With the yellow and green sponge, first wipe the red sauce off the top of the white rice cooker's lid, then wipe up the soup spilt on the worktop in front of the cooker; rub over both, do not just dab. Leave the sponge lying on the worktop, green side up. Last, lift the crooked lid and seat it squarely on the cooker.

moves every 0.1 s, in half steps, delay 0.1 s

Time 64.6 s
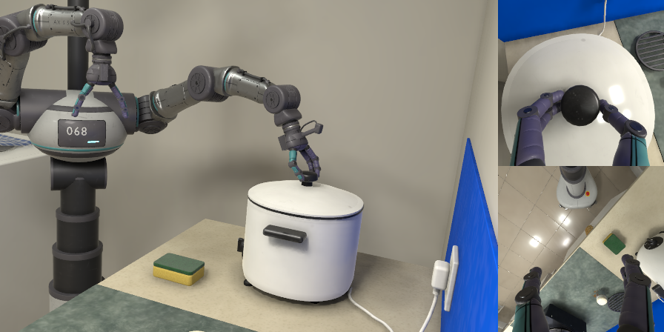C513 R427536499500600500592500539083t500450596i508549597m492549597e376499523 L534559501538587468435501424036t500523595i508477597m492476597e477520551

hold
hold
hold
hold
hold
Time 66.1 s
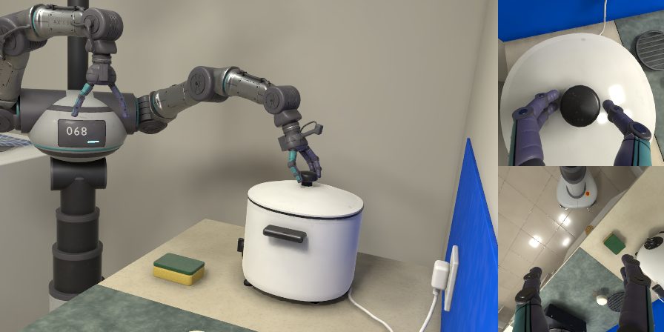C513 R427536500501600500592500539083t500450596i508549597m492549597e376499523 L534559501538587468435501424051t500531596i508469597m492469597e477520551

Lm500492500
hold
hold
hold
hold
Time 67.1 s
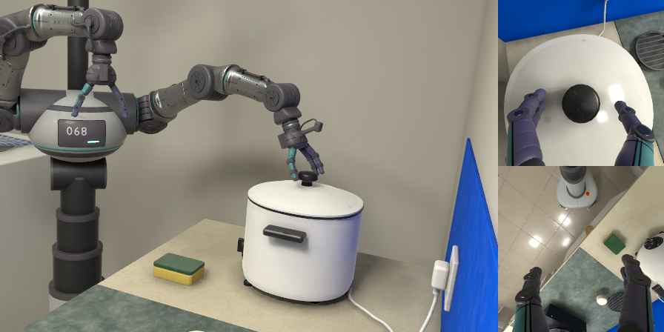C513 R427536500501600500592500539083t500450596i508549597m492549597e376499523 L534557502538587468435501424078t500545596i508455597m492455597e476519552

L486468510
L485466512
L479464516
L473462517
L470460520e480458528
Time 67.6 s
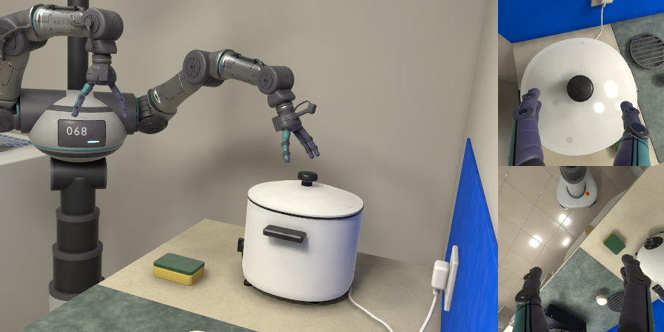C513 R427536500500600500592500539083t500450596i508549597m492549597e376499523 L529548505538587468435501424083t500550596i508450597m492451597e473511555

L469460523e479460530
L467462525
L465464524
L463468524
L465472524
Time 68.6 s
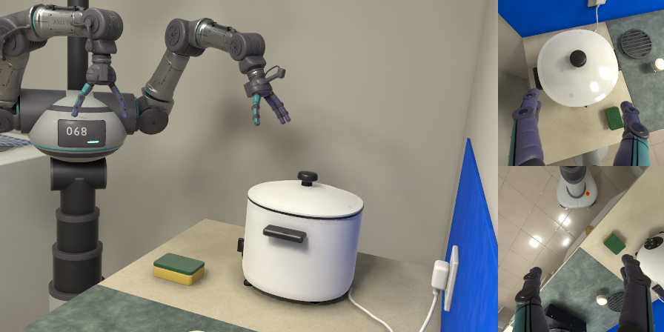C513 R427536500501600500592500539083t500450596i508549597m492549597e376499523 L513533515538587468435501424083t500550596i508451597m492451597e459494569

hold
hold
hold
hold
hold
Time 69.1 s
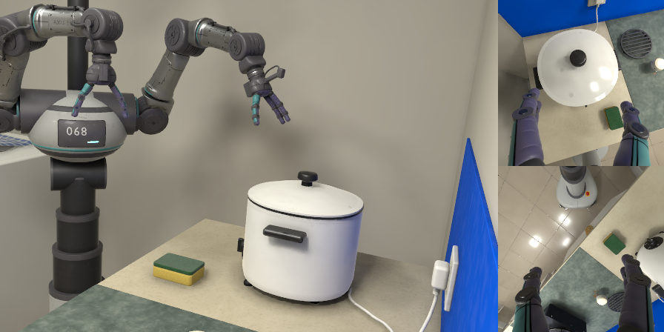C513 R427536500501600500592500539083t500450596i508549597m492549597e376499523 L513533515538587468435501424083t500550596i508451597m492451597e459494569

hold
hold
hold
hold
hold
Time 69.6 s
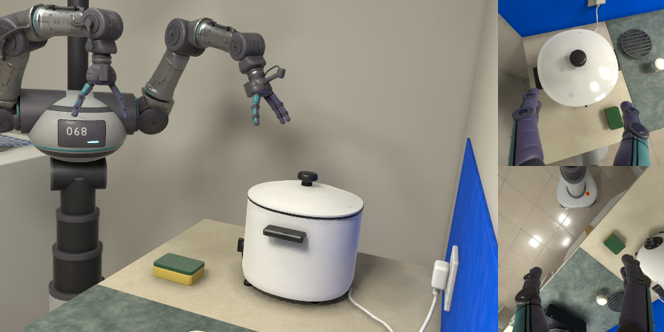C513 R427536500501600500592500539083t500450596i508549597m492549597e376499523 L513533515538587468435501424083t500550596i508451597m492451597e459494569

hold
hold
hold
hold
hold
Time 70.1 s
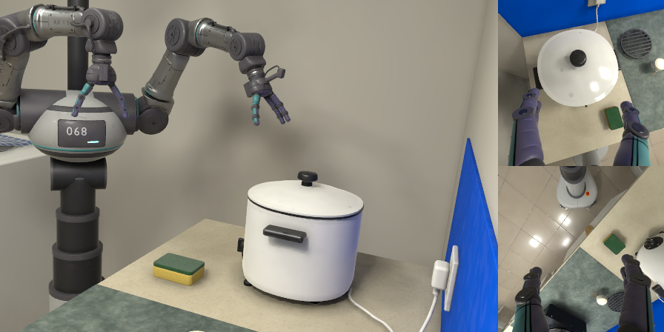C513 R427536500501600500592500539083t500450596i508549597m492549597e376499523 L513533515538587468435501424083t500550596i508451597m492451597e459494569

done
